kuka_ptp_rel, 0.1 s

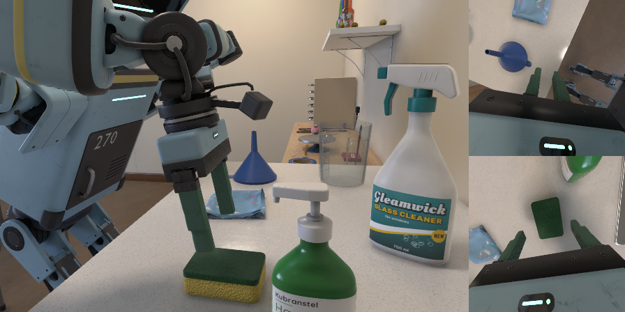R joints -18 118 42 94 105 -72 22, 535 -450 86, 18 1 -98, 0 -100 -1, 90. L joints 144 25 -88 126 -79 69 23, 359 -14 165, 20 -35 -92, -97 -18 -14, 24. Torso joints 398. Camera 647 -806 261, -23 94 -24, 97 23 -3

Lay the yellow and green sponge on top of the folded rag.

; hold
